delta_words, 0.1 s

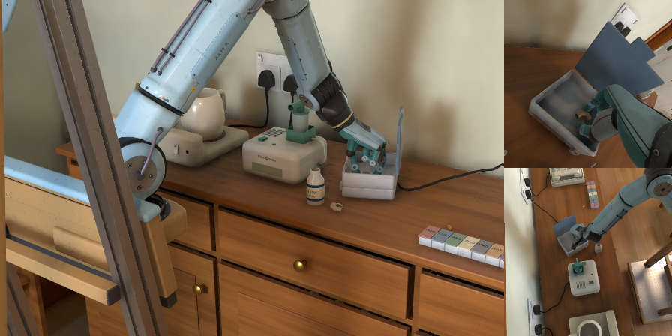R 243 740 1686, 0 100 0, 100 0 -5, 16, tips 16 26 124, 16 68 125, 6 45 63, -10 42 56, -22 42 51. Camera 1641, -1 39 92, 100 3 0

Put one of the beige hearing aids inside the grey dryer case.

R right 0 open 5t500497500i500503500m500500501r500500501l500500500
